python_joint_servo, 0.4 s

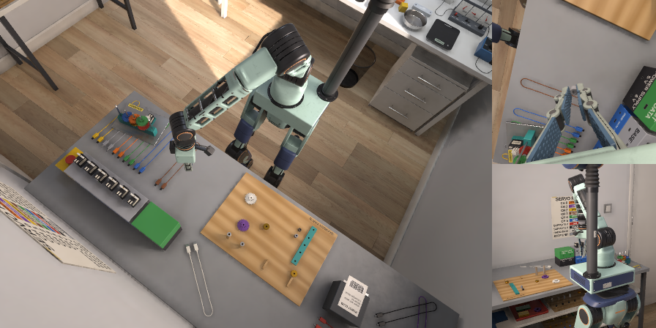R joints -10 36 -34 108 28 45 14, 478 -138 148, 0 0 -100, 81 59 0, 13. Torso joints 405. Base. Camera 781 187 1173, -39 -14 -91, -56 82 11
arm.servo_j([-0.168, 0.622, -0.596, 1.887, 0.484, 0.782, 0.245])
arm.gripper.move(0.013)
torso.move(0.405)
base.move(0.000, 0.000, 0.000)

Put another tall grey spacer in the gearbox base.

arm.servo_j([0.078, 0.681, -0.600, 1.756, 0.485, 0.858, 0.040])
arm.gripper.move(0.008)
